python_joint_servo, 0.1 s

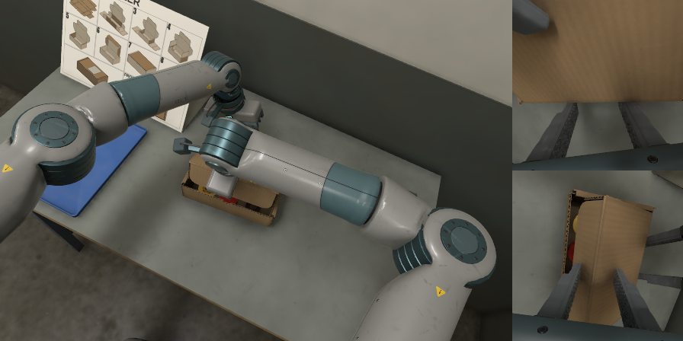R joints 92 32 -93 112 -108 87 -3, 632 -122 137, 33 -4 -94, 94 -11 33, 49. L joints 87 -10 -106 29 -60 70 27, 763 -133 58, -4 -34 -94, 11 93 -34, 60. Torso joints 667. Camera 266 -156 806, 51 -2 -86, 20 -97 14
right.servo_j([1.612, 0.554, -1.620, 1.951, -1.888, 1.513, -0.044])
right.gripper.move(0.049)
left.servo_j([1.527, -0.171, -1.851, 0.505, -1.043, 1.227, 0.466])
left.gripper.move(0.060)
torso.move(0.667)

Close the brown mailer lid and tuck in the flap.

right.servo_j([1.609, 0.554, -1.622, 1.953, -1.901, 1.509, -0.038])
right.gripper.move(0.048)
left.servo_j([1.526, -0.172, -1.851, 0.504, -1.042, 1.229, 0.468])
